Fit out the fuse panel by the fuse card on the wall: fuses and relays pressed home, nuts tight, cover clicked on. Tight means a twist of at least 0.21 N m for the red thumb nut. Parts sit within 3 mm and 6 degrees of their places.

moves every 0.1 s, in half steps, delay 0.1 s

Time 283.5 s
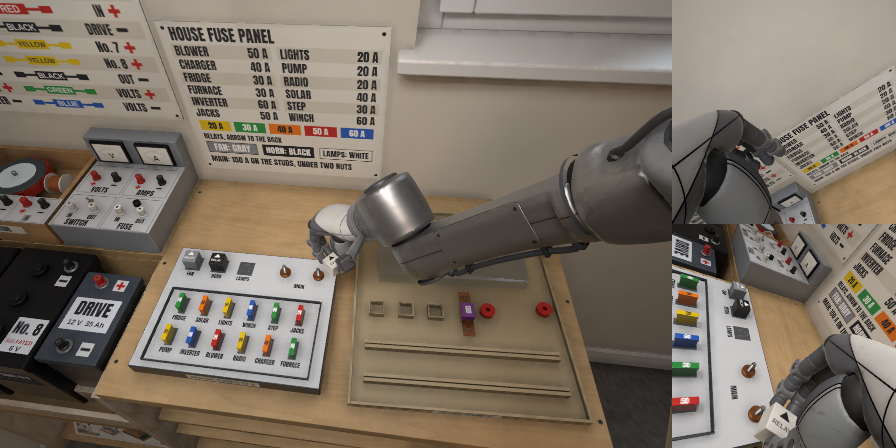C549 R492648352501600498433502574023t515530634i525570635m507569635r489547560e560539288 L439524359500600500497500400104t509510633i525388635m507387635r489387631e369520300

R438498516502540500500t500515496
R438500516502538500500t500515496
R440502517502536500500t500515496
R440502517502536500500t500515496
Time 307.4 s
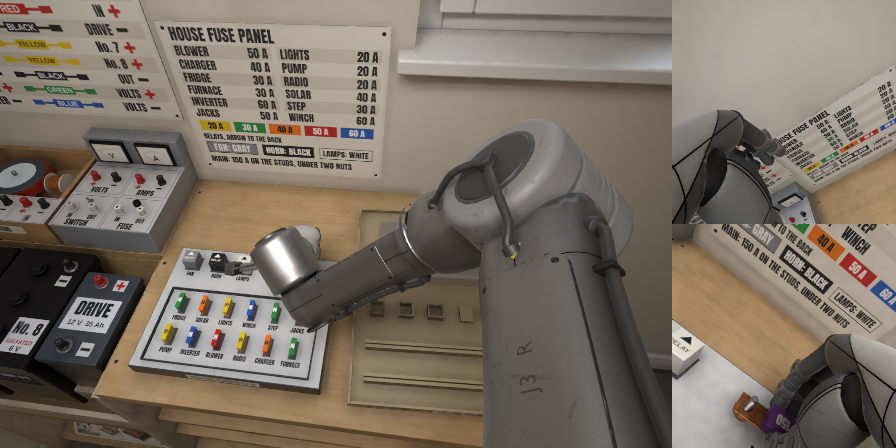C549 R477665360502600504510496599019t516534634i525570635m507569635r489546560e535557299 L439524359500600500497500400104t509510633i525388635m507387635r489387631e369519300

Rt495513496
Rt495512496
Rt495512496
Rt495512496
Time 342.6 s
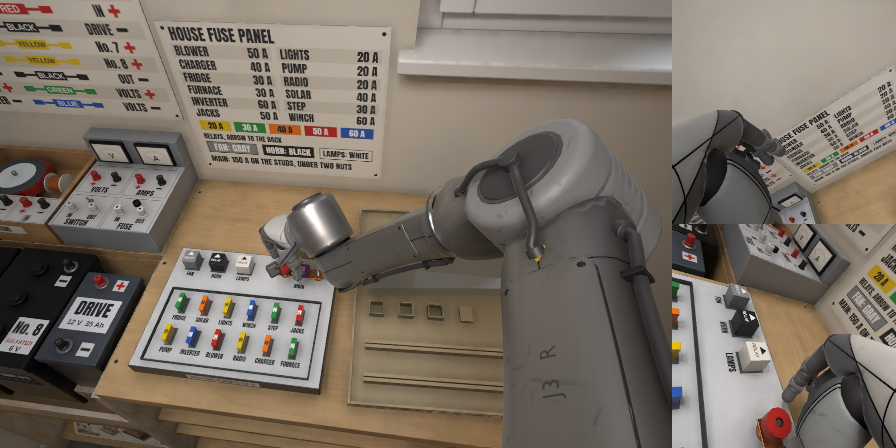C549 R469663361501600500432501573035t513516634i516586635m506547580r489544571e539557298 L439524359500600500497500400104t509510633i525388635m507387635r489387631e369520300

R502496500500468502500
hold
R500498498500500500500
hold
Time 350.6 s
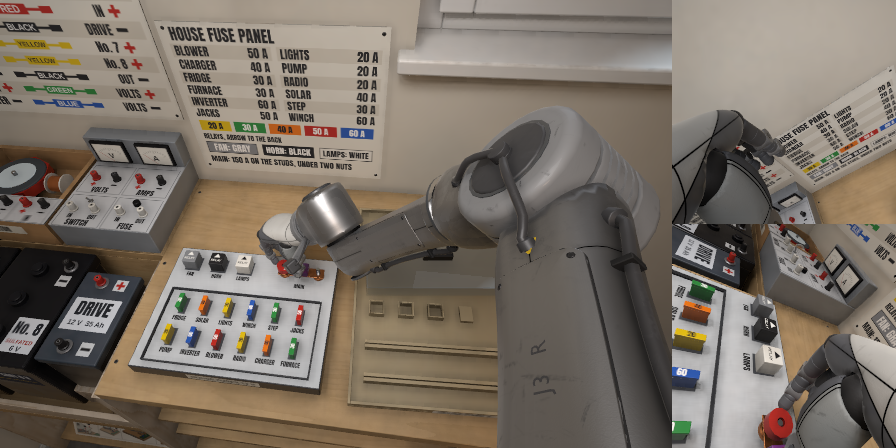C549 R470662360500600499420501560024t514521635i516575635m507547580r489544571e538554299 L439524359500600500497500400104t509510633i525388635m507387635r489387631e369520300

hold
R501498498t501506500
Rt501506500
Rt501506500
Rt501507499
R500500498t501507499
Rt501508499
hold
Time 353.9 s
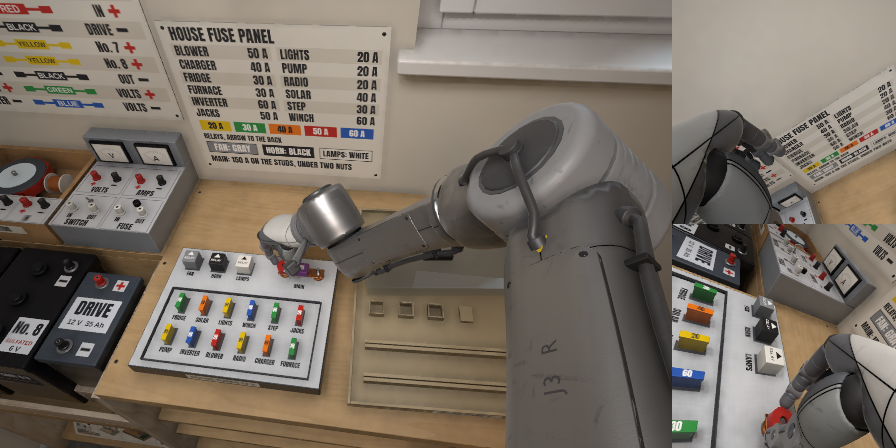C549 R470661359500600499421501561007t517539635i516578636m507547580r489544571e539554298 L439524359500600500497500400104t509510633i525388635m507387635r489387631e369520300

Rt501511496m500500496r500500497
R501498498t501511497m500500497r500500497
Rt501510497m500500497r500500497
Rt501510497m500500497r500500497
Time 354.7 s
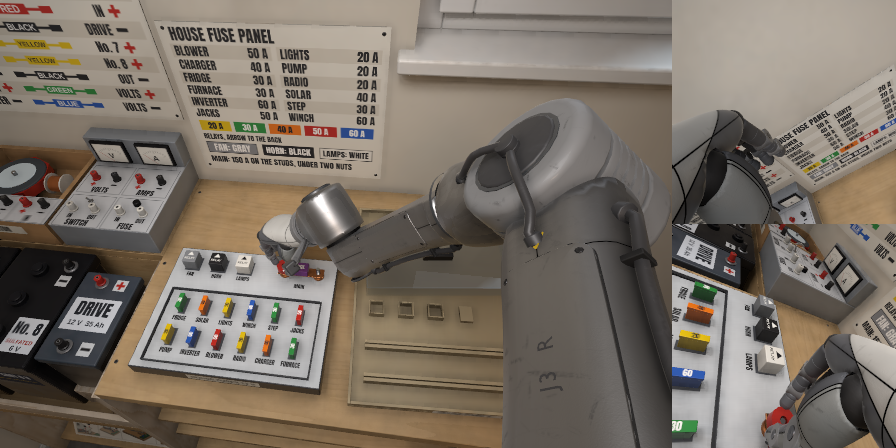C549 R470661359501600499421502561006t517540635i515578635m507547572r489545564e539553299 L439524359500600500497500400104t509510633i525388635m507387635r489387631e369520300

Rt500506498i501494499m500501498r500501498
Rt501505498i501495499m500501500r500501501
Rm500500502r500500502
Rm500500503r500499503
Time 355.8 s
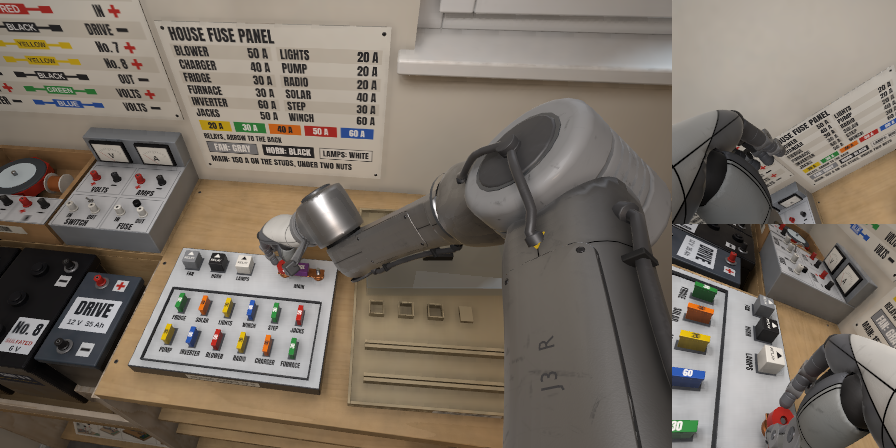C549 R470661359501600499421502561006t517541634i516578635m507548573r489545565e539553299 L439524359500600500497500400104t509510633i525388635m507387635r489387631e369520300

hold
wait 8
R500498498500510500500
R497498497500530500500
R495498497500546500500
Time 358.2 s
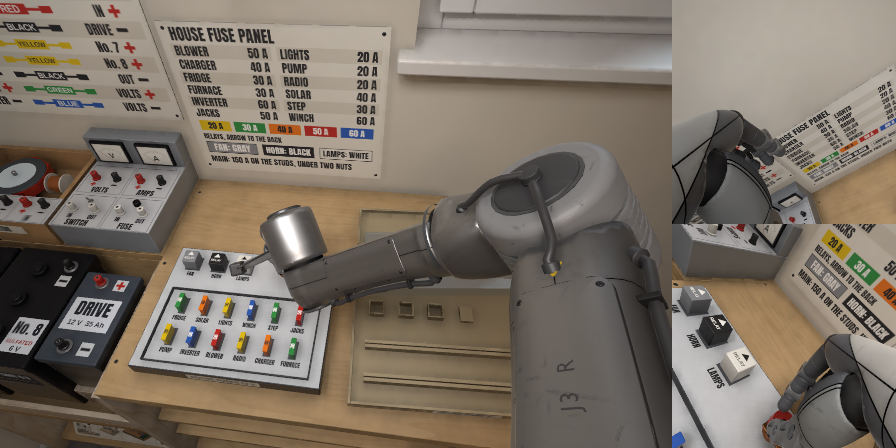C549 R468661359499600498467502594000t518546633i517574635m507548569r489546561e542561297 L439524359500600500497500400104t509510633i525388635m507387635r489387631e369520300

Rt497482502i500509501m500499505r500498504
Rt494463502i500523501r500498507
R501500498t494465501i499526500m500500508r500498507
Rt496472498m500500506r500499505
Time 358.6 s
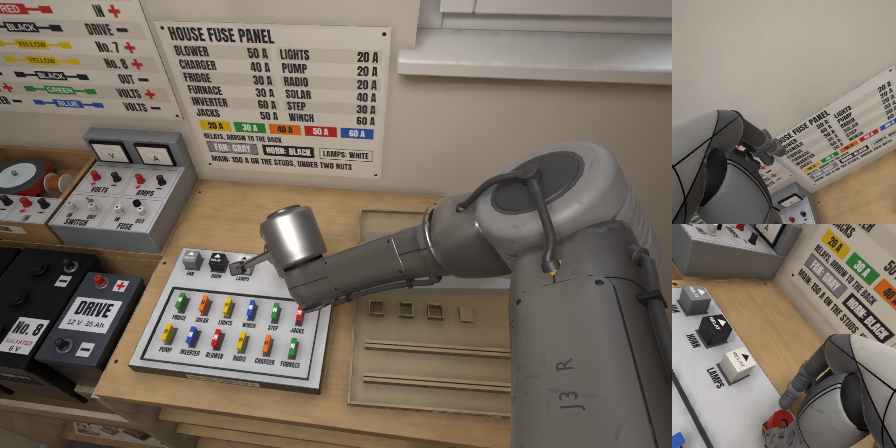C549 R468661359499600498468502595018t515530635i516582636m507547574r489544566e542561297 L439524359500600500497500400104t509510633i525388635m507387635r489387631e369520300

Rt498486498i500507499m500500505r500500503
hold
hold
hold
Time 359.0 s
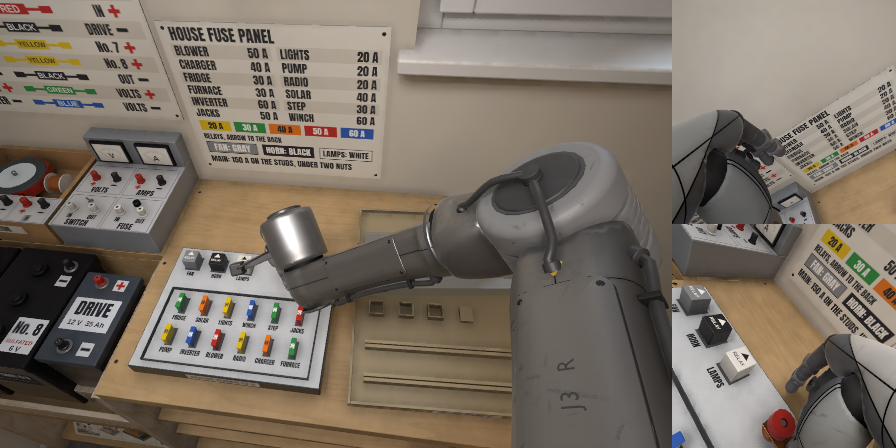C549 R468661359499600498468502595055t511502634i516600635m507547580r489544572e542561297 L439524359500600500497500400104t509510633i525388635m507387635r489387631e369520300

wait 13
R500498498
hold
hold
R500498500500488500500
R500498502500468500500
R503498505500456500500
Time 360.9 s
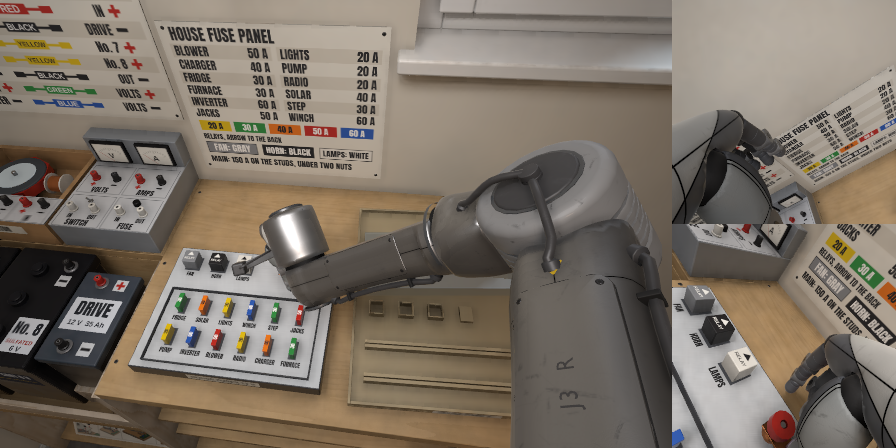C549 R468661360500600498461502592055t511502634i516600635m507547580r489544572e542561297 L439524359500600500497500400104t509510633i525388635m507387635r489387631e369520300

R503498505500452502500
R503498503500452502500
R502498501500452500500
R500496502500454500500
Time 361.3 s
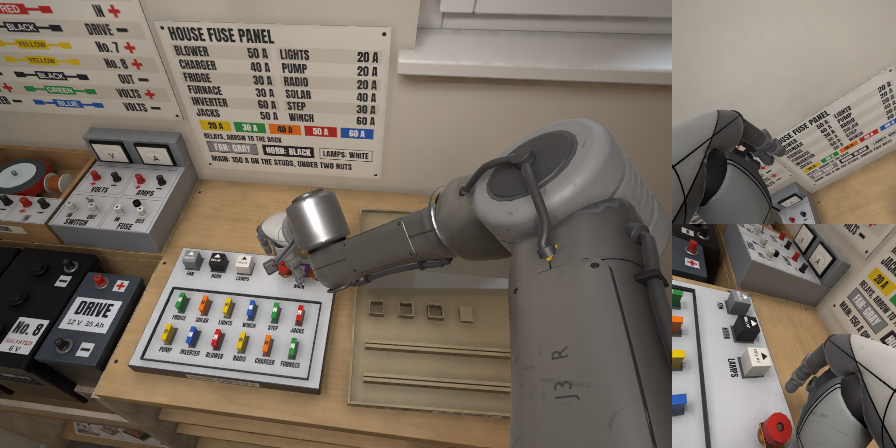C549 R469661361500600498432502573055t511502634i516600635m507547580r489544572e541556298 L439524359500600500497500400104t509510633i525388635m507387635r489387631e369520300

R500496502500456500500
R500498502500458500500
R502498501500458500500
R501498498500456500500
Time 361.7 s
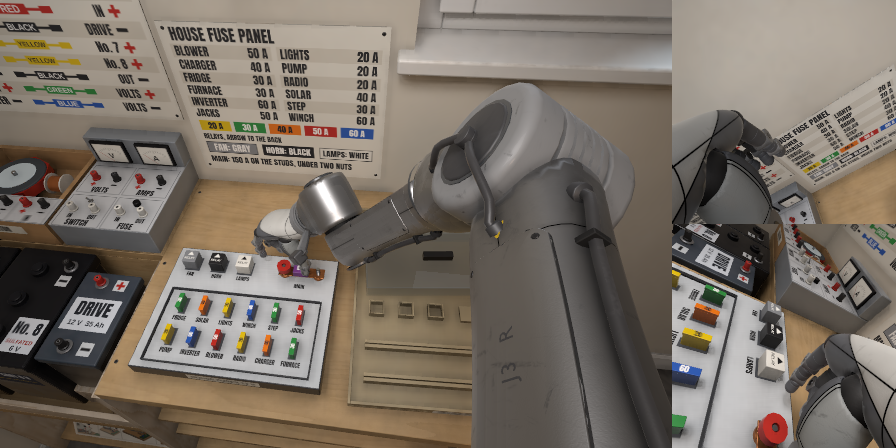C549 R469661361501600499412501547055t511502634i516600635m507547580r489544572e532551300 L439524359500600500497500400104t509510633i525388635m507387635r489387631e369520300

R501498498500454500500
R501498498498454500500
R501498498498466500500
R501498496500484500500
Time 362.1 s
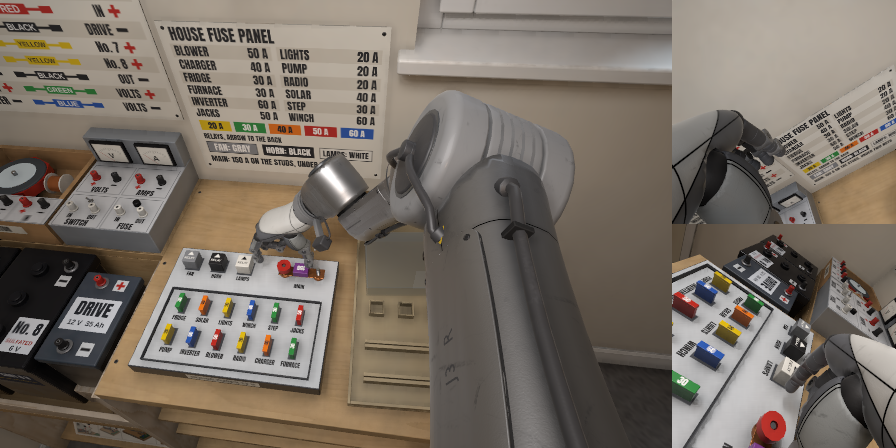C549 R469661362501600499401501516055t511502634i516600635m507547580r489544572e524552302 L439524359500600500497500400104t509510633i525388635m507387635r489387631e369520300

hold
R503498495
hold
R501498496
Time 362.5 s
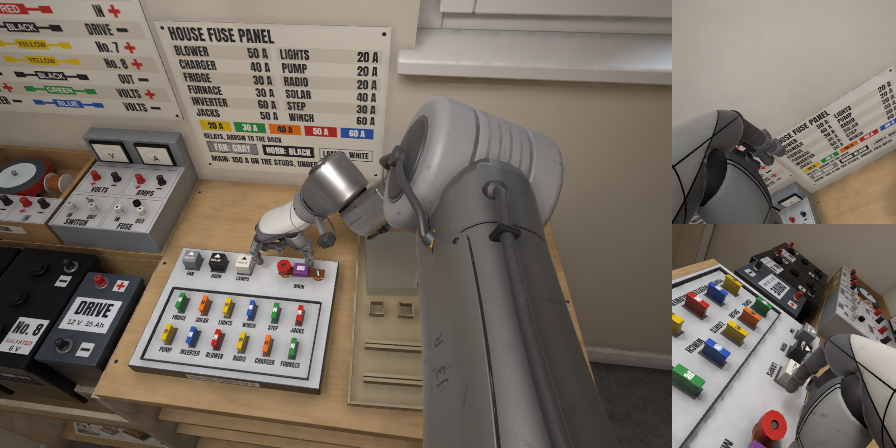C549 R470661361501600499401501512055t511502634i516600635m507547580r489544572e522553302 L439524359500600500497500400104t509510633i525388635m507387635r489387631e369520300

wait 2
Rt500501500i500498500
Rt501505500i500494500
Rt501506500i500493500
Rt501506500i500493500
Rt501505500i500493500
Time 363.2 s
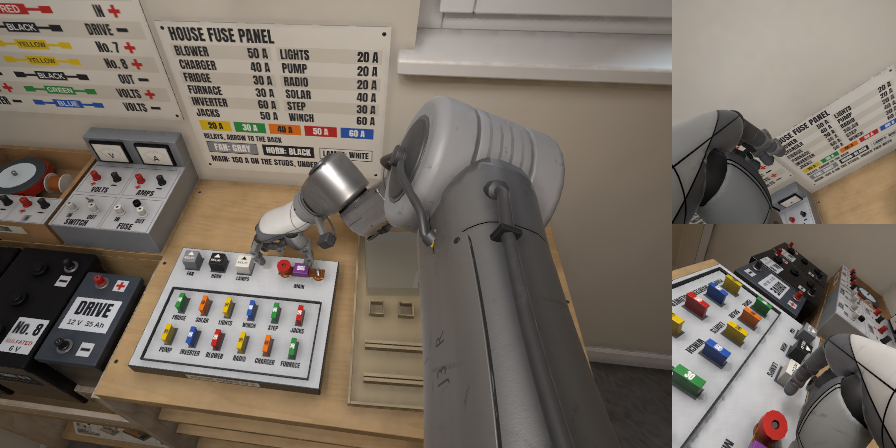C549 R470661361501600499401501512048t511506634i516594635m507547580r489544572e523553302 L439524359500600500497500400104t509510633i525388635m507387635r489387631e369520300

Rt501505500i500494500
Rt501505500i500494500
Rt501504500i500495500
Rt501504500i500495500
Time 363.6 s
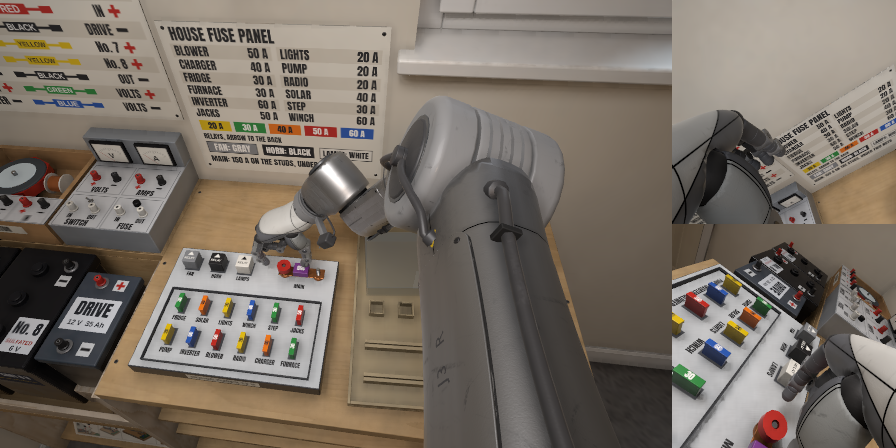C549 R470661361501600499401501512039t512512634i516587635m507547580r489544572e523553302 L439524359500600500497500400104t509510633i525388635m507387635r489387631e369520300

Ri500495500
Ri500496500
Rt500502500i500496500
Rt500502500i500496500
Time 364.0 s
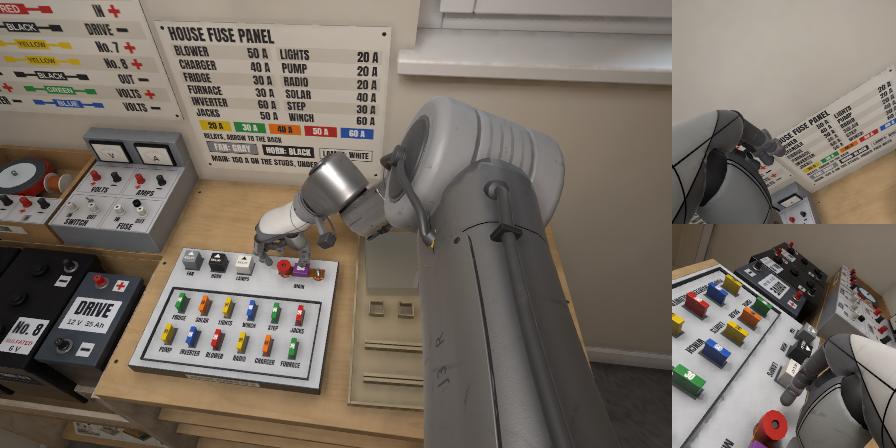C549 R470661361501600499401501512032t513516634i516581635m507547580r489544572e523553302 L439524359500600500497500400104t509510633i525388635m507387635r489387631e369520300

Rt501503500i500496500
Rt501504500i500496500
Rt501504500i500496500
Rt501504500i500496500
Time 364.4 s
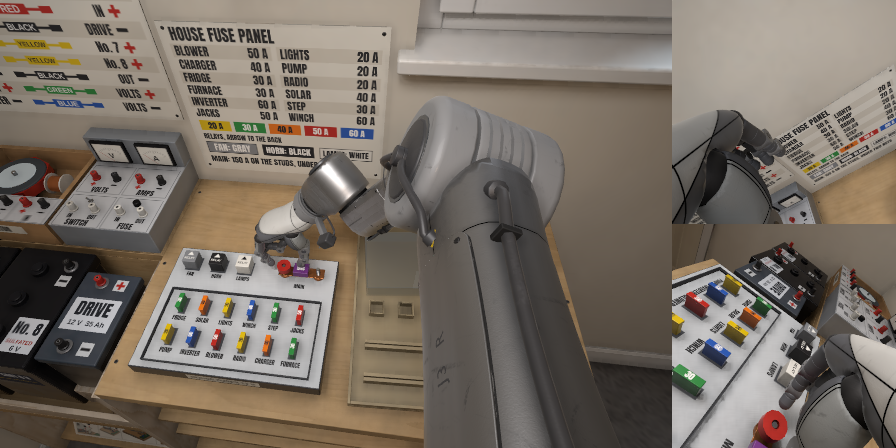C549 R470661361501600499401501512027t513519634i517577635m507547580r489544572e523553302 L439524359500600500497500400104t509510633i525388635m507387635r489387631e369520300

Rt501504500i500496500
Ri500496500
Rt501503500i500496500
Rt501503500i500496500
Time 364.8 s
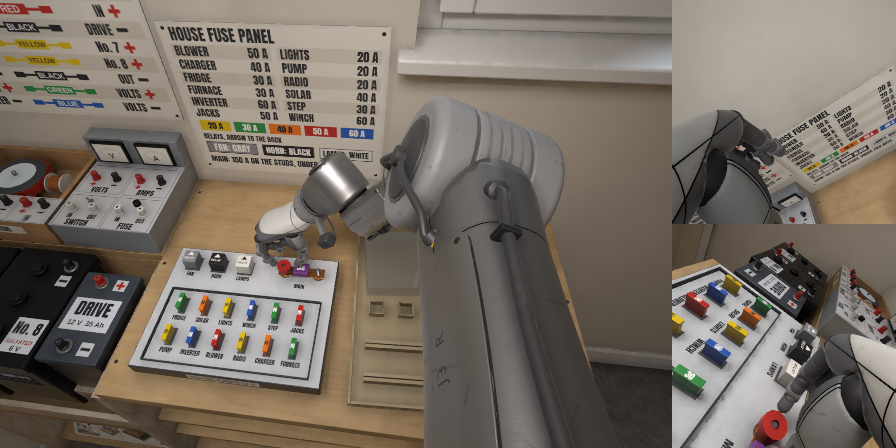C549 R470661361501600499401501512020t514523634i517572635m507547580r489544572e523553302 L439524359500600500497500400104t509510633i525388635m507387635r489387631e369520300

Rt500503501i499501500
Rt500503501
Rt501504501i500501500
Rt501505500
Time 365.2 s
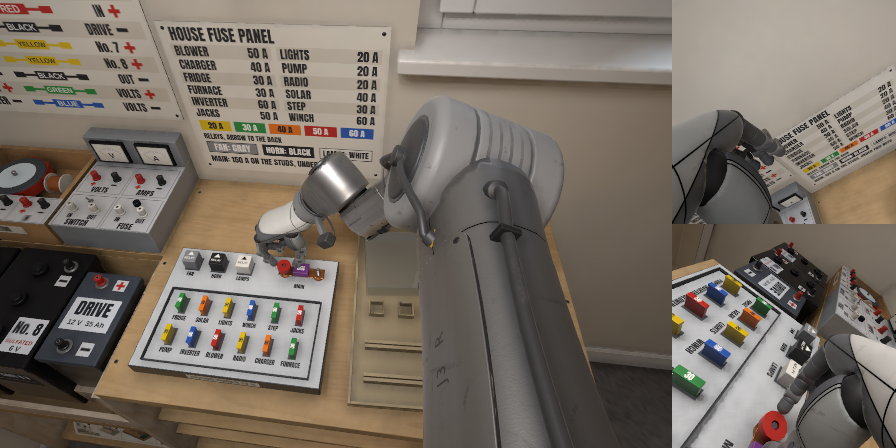C549 R470661361501600499401501512017t515527634i516572635m507547580r489544572e523553302 L439524359500600500497500400104t509510633i525388635m507387635r489387631e369520300

Rt501506500
Rt501506500
Rt501505500
Rt500502499i500498499
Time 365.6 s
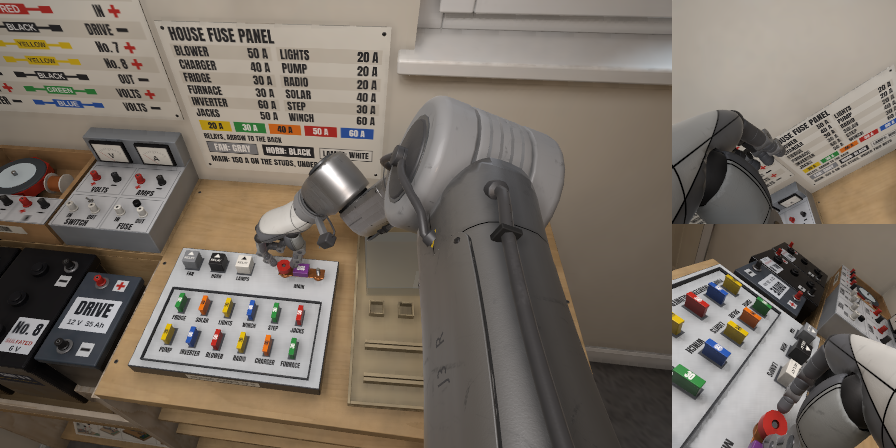C549 R470661361501600499401501512011t516532635i517572636m507547580r489544572e523553302 L439524359500600500497500400104t509510633i525388635m507387635r489387631e369520300

Rt500505498i500494498m500500499r500500499
Rt501507498i501492498m500500496r500500497
Rt501507498
Rt501506498m500500496r500500497
Rt500506498m500500497r500500497
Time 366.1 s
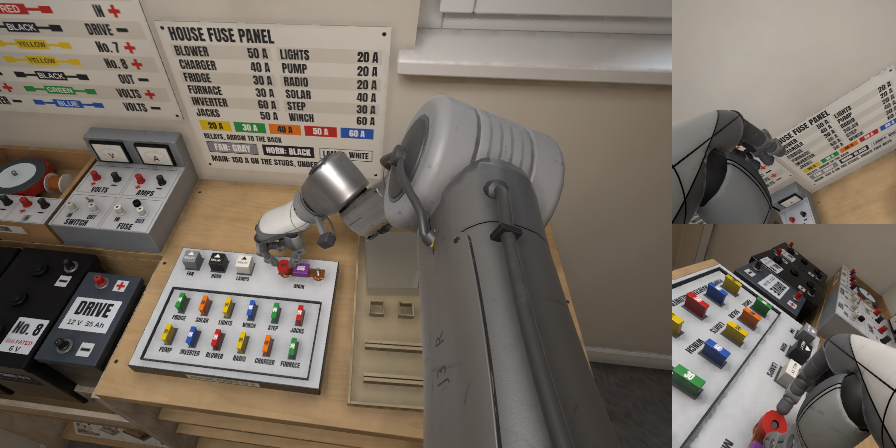C549 R470661361501600499401501512007t516535634i517569635m507547577r489544569e523553302 L439524359500600500497500400104t509510633i525388635m507387635r489387631e369520300

Rt500505499m500500497r500500497
Rt500504499m500500497r500500497
Rt500504499i500495499m500500497r500501497
R501500498t500504499m500500497r500501497
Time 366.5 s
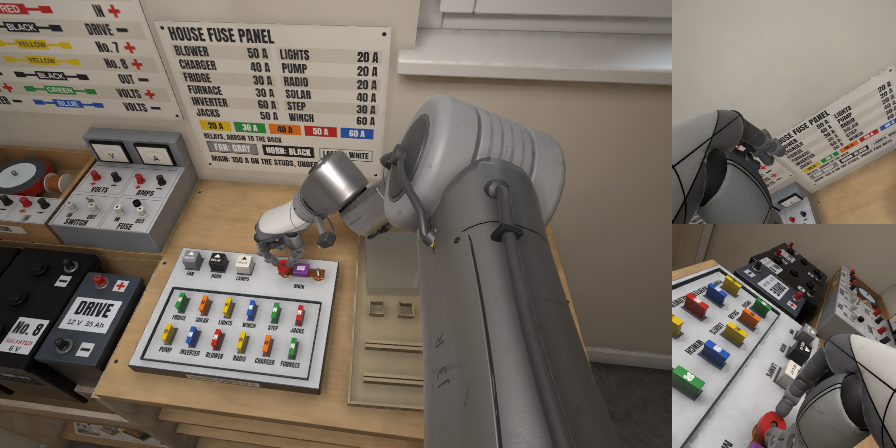C549 R470661361501600499401501512003t517538633i517567634m507547573r489544565e523552302 L439524359500600500497500400104t509510633i525388635m507387635r489387631e369520300

Rt500503499m500500497r500501497
R501500498t499503499m500500497
Rt499503499m500501497r500501498
R501498496t499503499
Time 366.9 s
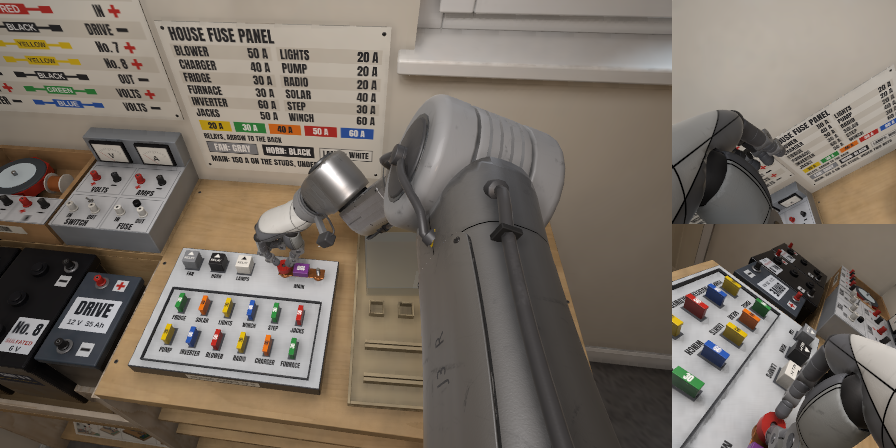C549 R469660361501600499401501512001t517539633i517565634m507547569r489545562e523552302 L439524359500600500497500400104t509510633i525388635m507387635r489387631e369520300

Rt499503499r500501499
Rt500503499r500501499
Rt500503499
Rt500503499
Rt500503499
Rt500502499
R501498498t500502499
Rt500503499
Rt500503500
Rt500502500
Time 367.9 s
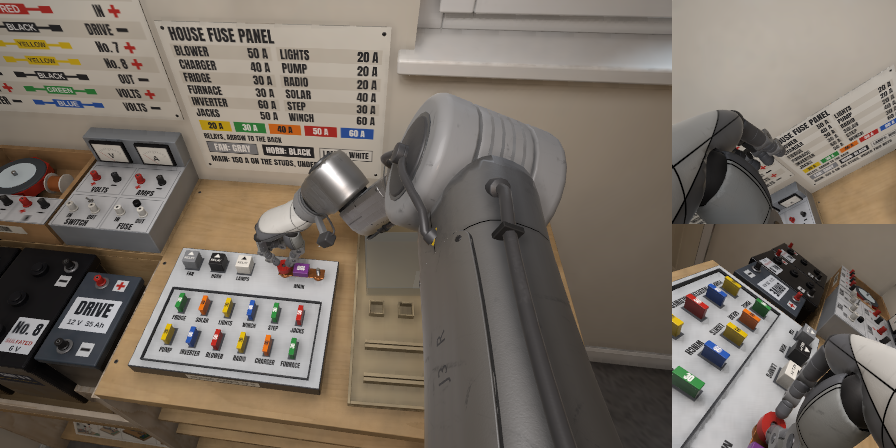C549 R470660361501600499401501512001t517540633i517565634m507548568r489546560e523552302 L439524359500600500497500400104t509510633i525388635m507387635r489387631e369520300

Rt500502500
Rt500502499
Rt500502499
Rt500502499
Rt500502499
Rt500502499
Rt500502499
Rt500502500
Rt499502500
Rt499502500
Rt500502499
R501498498500506500500t500502499
R501500498500514500500t500502499
R501500496500520500500t499502499
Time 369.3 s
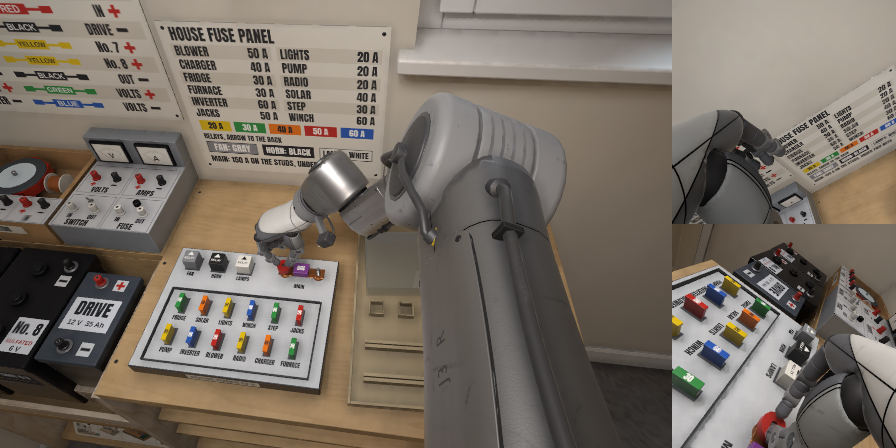C549 R470660361501600499401501514001t517540632i517565634m507548568r489546560e523552302 L439524359500600500497500400104t509510633i525388635m507387635r489387631e369520300

R501498496500522500500t499502499
R501498496500522500500t499503499
R501500498500522500500t500503499
R501498498500522500500t499500500i500499500m500500501r500500501
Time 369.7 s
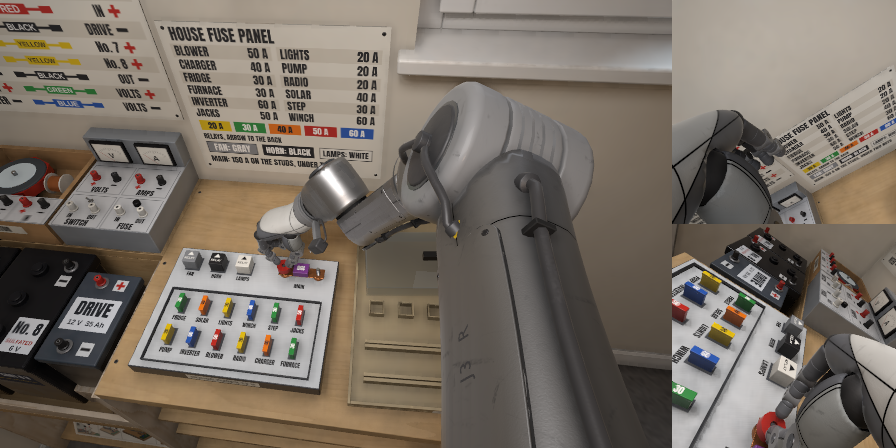C549 R469660361501600499404501529001t517539632i517565634m507548568r489546560e526550302 L439524359500600500497500400104t509510633i525388635m507387635r489387631e369520300

R501498496500522500500t499499501i500501501m500500502r500499502
R499500496500522500500i500501500m500499503r500499503
R500500498500522500500t500501500i500499500
R500500498500522500500t500503500i500498500m500500502
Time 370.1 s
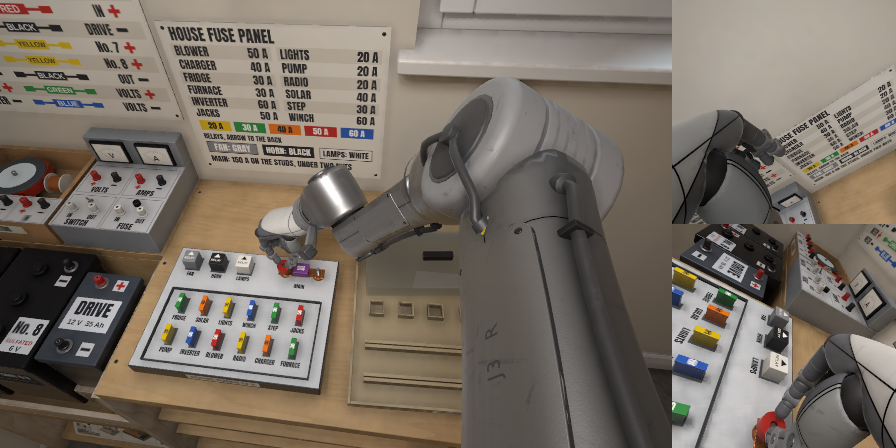C549 R469660361500600498410501544002t517538633i517565634m507548569r489546562e531550301 L439524359500600500497500400104t509510633i525388635m507387635r489387631e369520300

R501498498500522500500t500504499
R501498496500522500500t500504499i500497499m500501500r500500499
R499500496500522500500t500503499m500500499
R500500498502522500500t500504499m500500498
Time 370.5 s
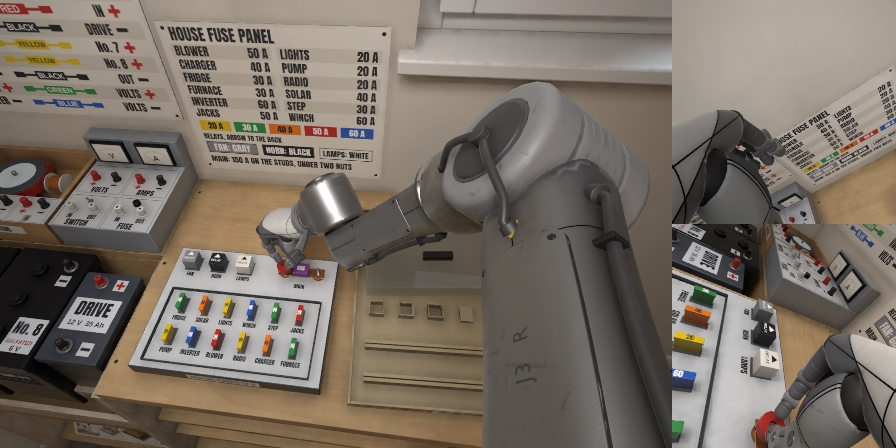C549 R469660361500600498419502558000t517540633i517564635m507548571r489546563e535551300 L439524359500600500497500400104t509510633i525388635m507387635r489387631e369520300

R501498498502522500500t500505499i501496499m500500498r500501499
R501498496500522500500t500505499r500501498
R500500498500522500500t500503499i500498499
R499500496500520500500t499500500i499500500m500500501r500500501
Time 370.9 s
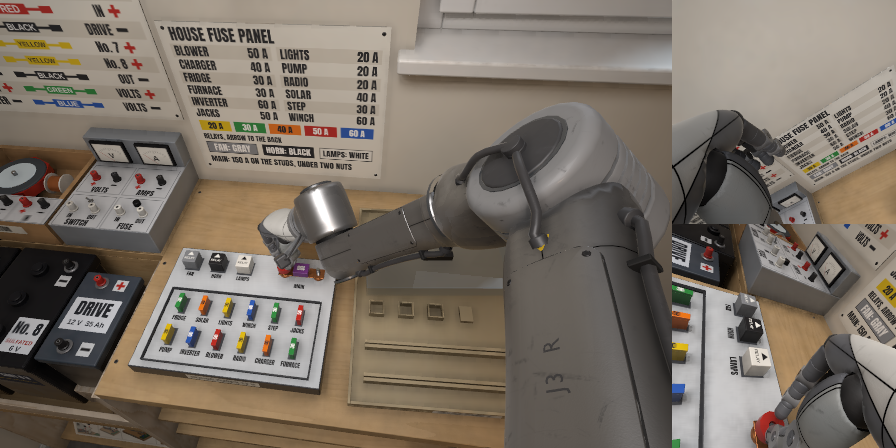C549 R470660362500600498429502571000t517540633i518564634m507548569r489546561e540554298 L439524359500600500497500400104t509510633i525388635m507387635r489387631e369520300

R499500496500520500500t500501500i500499500r500499502
R501498498500522500500m500500502
R501498498500522500500t499502499
R501500498500522500500t500502499i500498499
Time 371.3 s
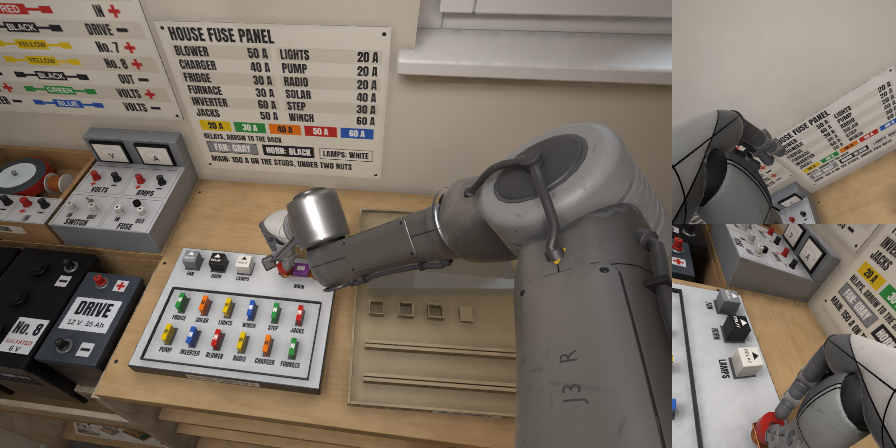C549 R469660362500600498441502581000t517540634i517564635m507548570r489546562e542557297 L439524359500600500497500400104t509510633i525388635m507387635r489387631e369520300

R499500496500522500500t500502499
R500500498500516500500t500503499i500497499m500500499r500500499
Rt500504499i500496499m500500498r500501499
Rt500504499r500501498
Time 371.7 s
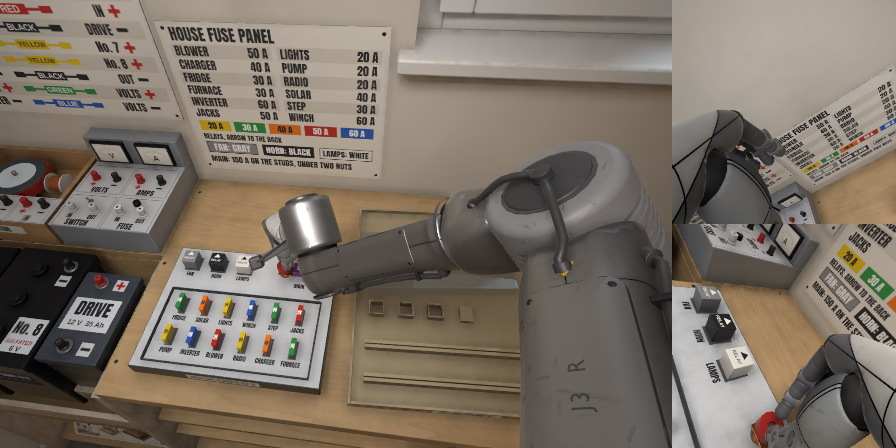C549 R470660362499600497454502589000t517540633i517564634m507548571r489545562e544560296 L439524359500600500497500400104t509510633i525388635m507387635r489387631e369520300

Rt500503499i500498499
Rt500503499r500499500
R499498496500516498500t500504499i501497499r500500501
R501498496500538498500t500503499i500498500
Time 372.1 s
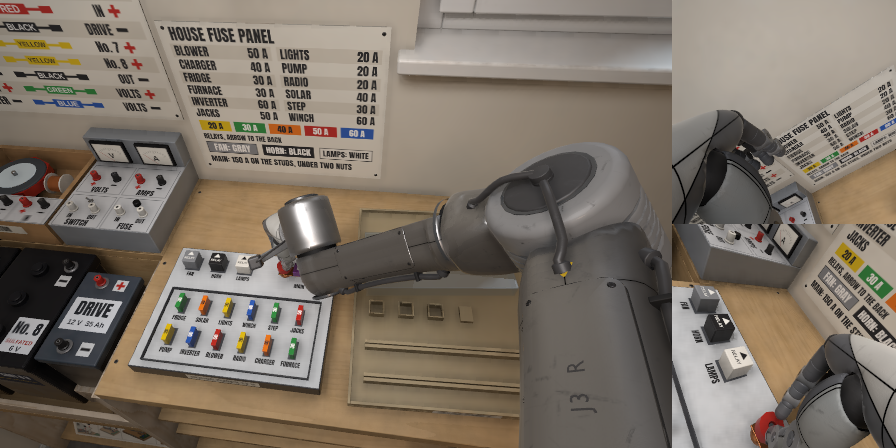C549 R470660362499600497455502589000t517540633i517564634m507548569r489546561e543561296 L439524359500600500497500400104t509510633i525388635m507387635r489387631e369520300

R499498496500554500500t500503499i500497500
R500498498502560500500t500504499i500496499r500500499
R499500496500562500500t500505499m500501499
R499500496500564500500t500505499
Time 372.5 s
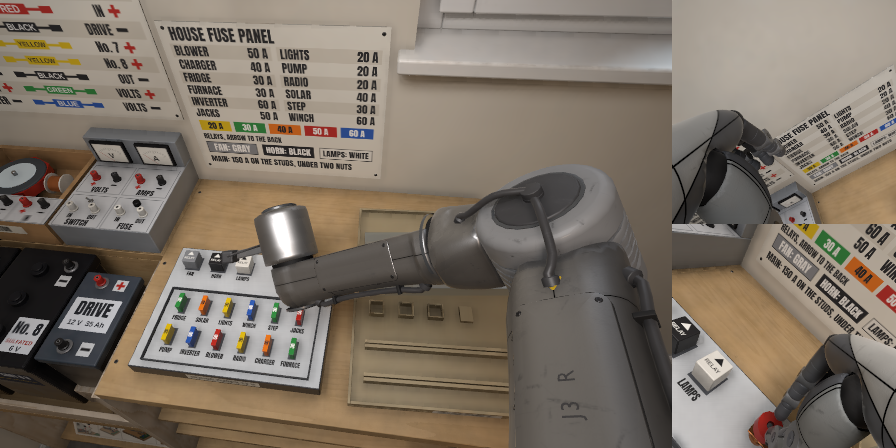C549 R470660362499600498493502600000t517539634i517563634m507548569r489546561e542565296 L439524359500600500497500400104t509510633i525388635m507387635r489387631e369520300

R497500497500566498500t500505498
R497498497500568498500t500505498
R497498497500568498500t500505498
R500496498501566498500t500505498
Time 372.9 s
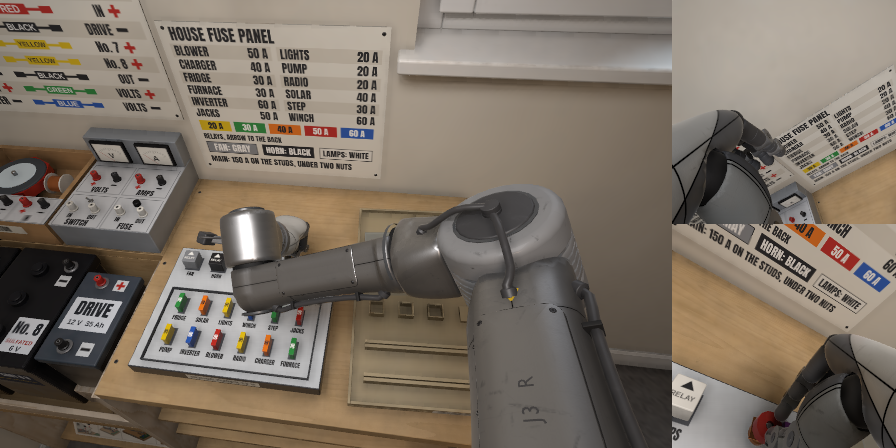C549 R471660362497600498540503592001t517539634i517562634m507549568r489546561e535571297 L439524359500600500497500400104t509510633i525388635m507387635r489387631e369520300

R500496498501566498500t500506498
R500496498500566500500t500506498
R499498496500568500500t500506498
R499498496500568498500t500506498
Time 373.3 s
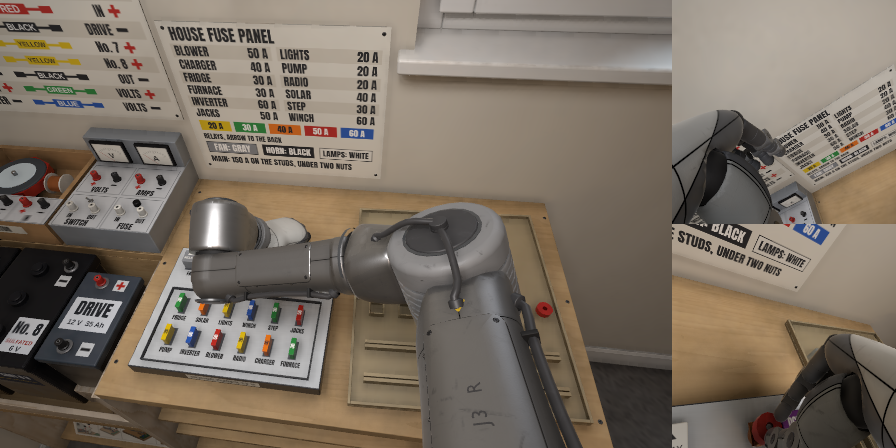C549 R471660362496600499578504563001t516538634i517561634m507549568r489546561e524577298 L439524359500600500497500400104t509510633i525388635m507387635r489387631e369520300

R500496498500568498500t500506498
R500496498501558498500t500506498
R500498498501534498500t500507498
R501498498t500507498
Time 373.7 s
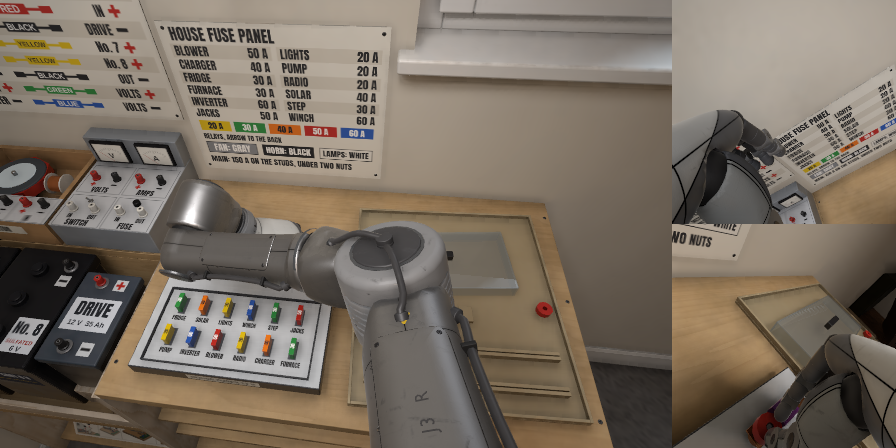C549 R471660361497600500597503524001t517538633i517562634m507549568r489546561e512582297 L439524359500600500497500400104t509510633i525388635m507387635r489387631e369520300

Rt500506498
Rt500506498
Rt500505499i500500499
Rt498493501i499511502m499498503r500499503
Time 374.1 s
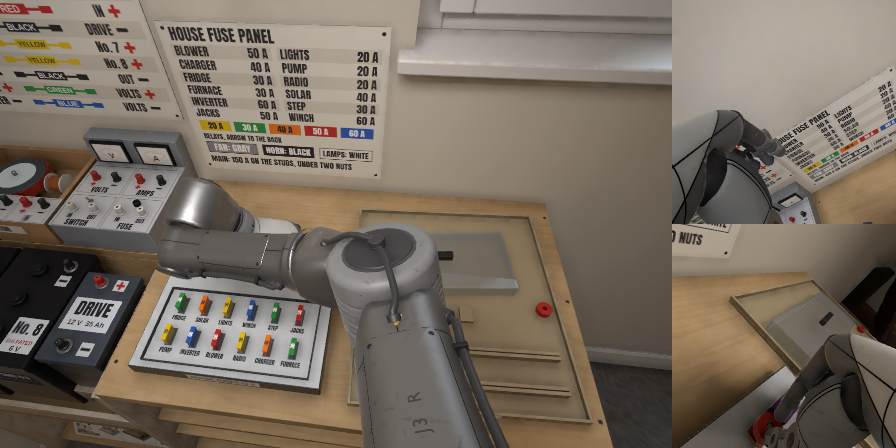C549 R471660361498600500597502522001t517538633i517562634m507549568r489546561e510583297 L439524359500600500497500400104t509510633i525388635m507387635r489387631e369520300

Rt495475502i498528503m499496506r500497507
Rt494465501i498536502m499500508r500499508
Rt496471499i500527499m500500506r500499506
Ri501513499m500501507r500500505
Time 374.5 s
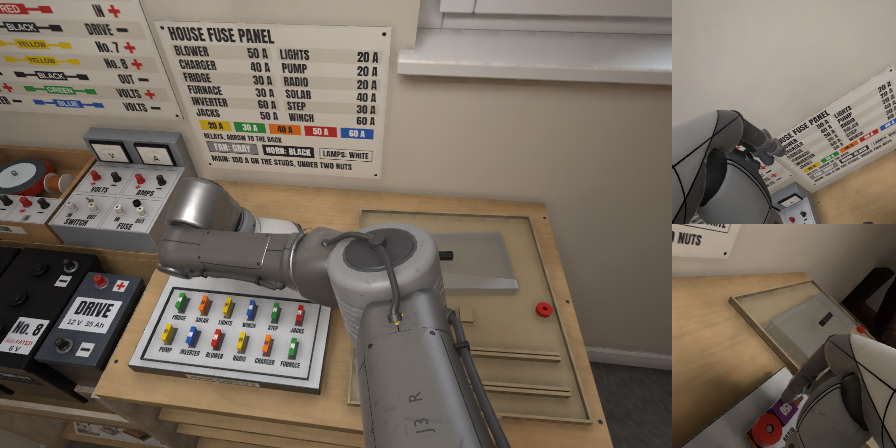C549 R471660361498600500597502522042t512511635i515593636m506547575r489544568e510583297 L439524359500600500497500400104t509510633i525388635m507387635r489387631e369520300

Rr500499503
hold
hold
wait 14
R503498495
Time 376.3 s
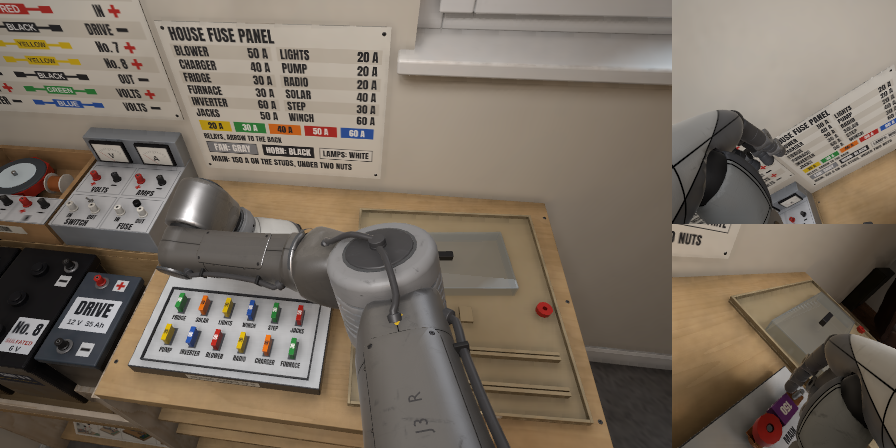C549 R471660361498600500597502522056t511502634i516600636m507547580r489543572e510583297 L439524359500600500497500400104t509510633i525388635m507387635r489387631e369520300

hold
hold
hold
R500498498500482500500
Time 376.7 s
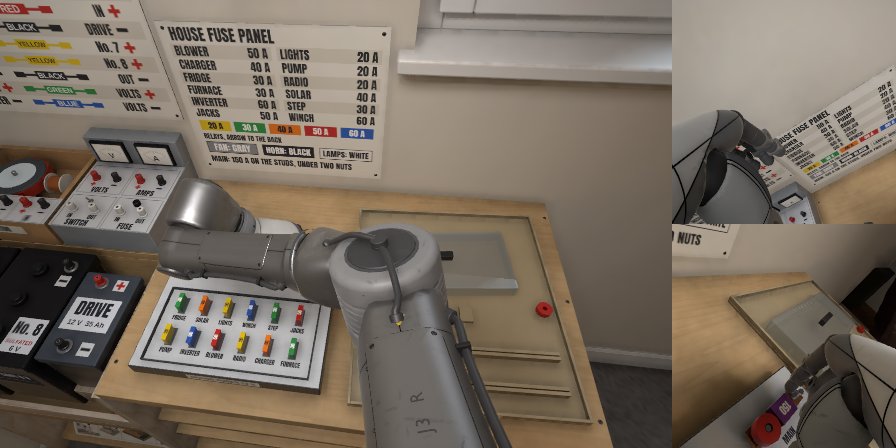C549 R471660361498600500597502522056t511502634i516600636m507547580r489543572e510583297 L439524359500600500497500400104t509510633i525388635m507387635r489387631e369520300

R498498500500456500500
R500496500500440502500
R500496500500438502500
R500498498500438502500
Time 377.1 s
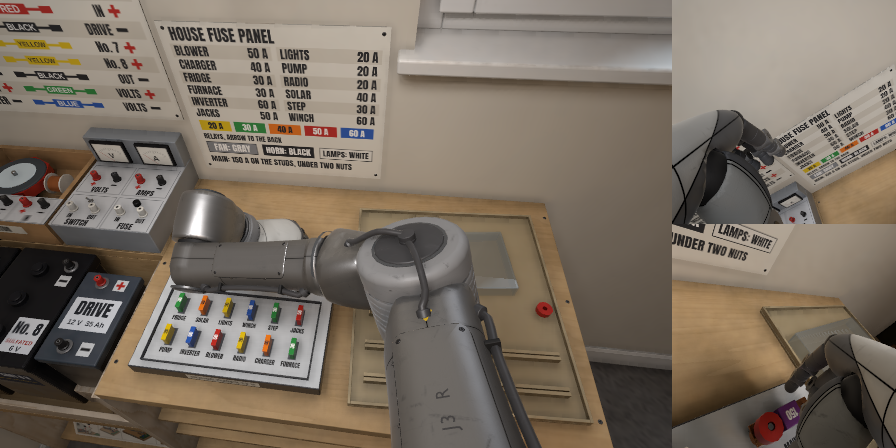C549 R470660362497600499585503552056t511502634i516600636m507547580r489543572e517581297 L439524359500600500497500400104t509510633i525388635m507387635r489387631e369520300

R500498498500436500500
R500498498500436500500
R500498498500436502500
R500498498500436502500
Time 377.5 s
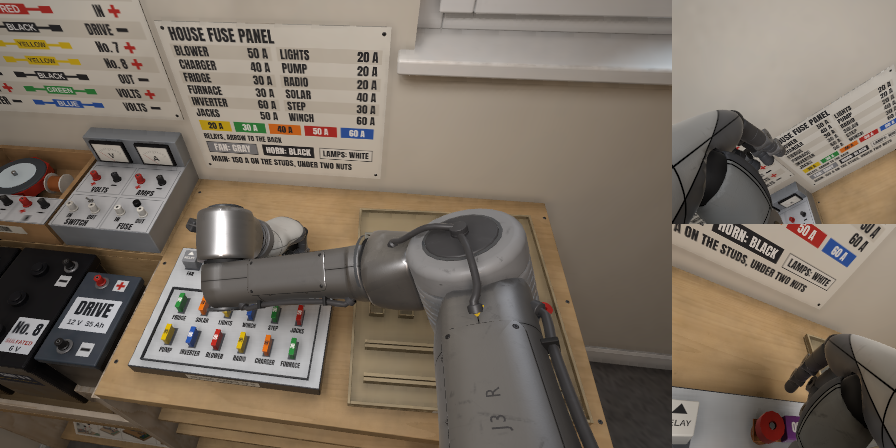C549 R469660361499600498553502585056t511502634i516600636m507547580r489543572e529578297 L439524359500600500497500400104t509510633i525388635m507387635r489387631e369520300

R500498498500436502500
R500498498500438502500
R502498500501438504500
R502498500501436504500
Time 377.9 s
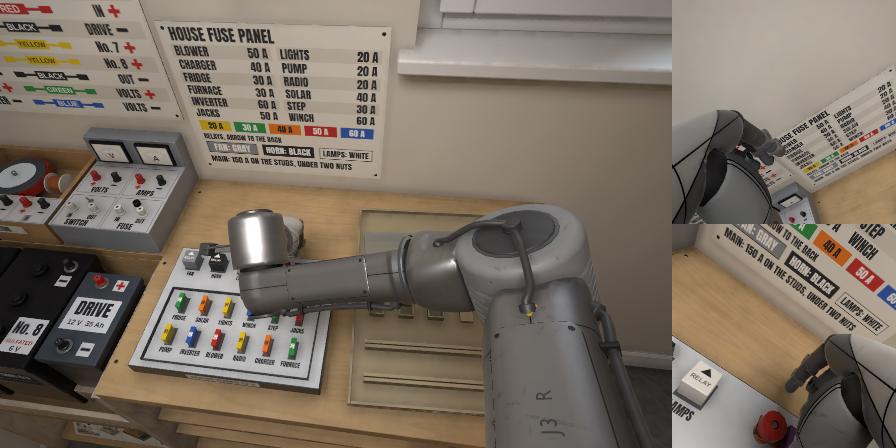C549 R469660361500600498510502599056t511502634i516600636m507547580r489543572e539575295 L439524359500600500497500400104t509510633i525388635m507387635r489387631e369520300

R502496500500436502500
R500498498500502500500
hold
hold
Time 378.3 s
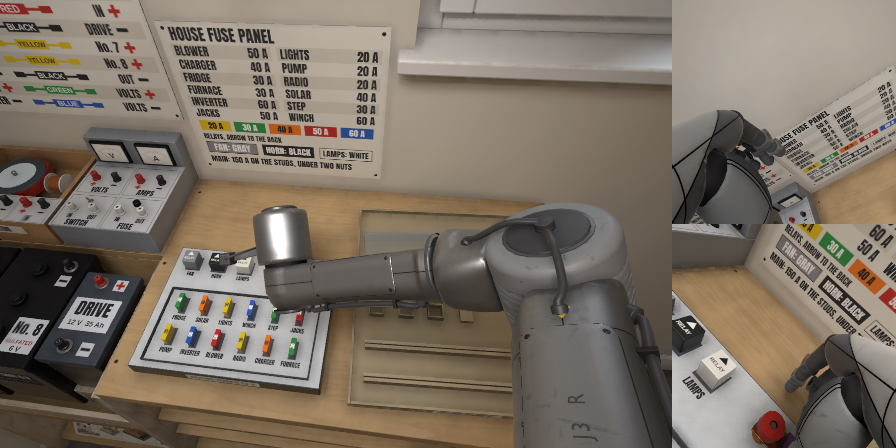C549 R469661361499600497491503600056t511502634i516600636m507547580r489543572e544573293 L440524359500600500497500400104t509510633i525388635m507387635r489387631e369520300

hold
R501498498
Rt500499500i500501500e493494504
R501498498500504500500t500496500i500504500
